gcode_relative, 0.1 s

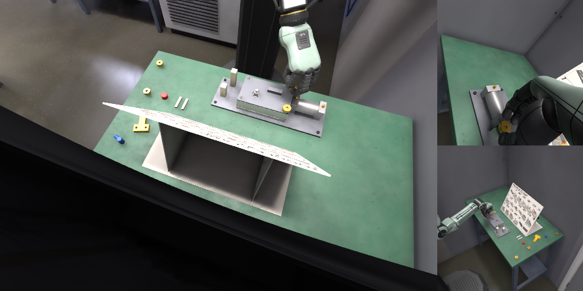R 506 204 907, 2 1 -100, 78 62 2, 24, tips 19 35 148, 31 78 149, 8 77 150, -13 48 80. Base. Camera 978 136 1405, -37 -14 -92, -33 94 -1

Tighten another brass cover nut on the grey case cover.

G91 G1 X-0.1 Y0.7 Z-1.9 A0.0 B0.1 C3.9 S23.9
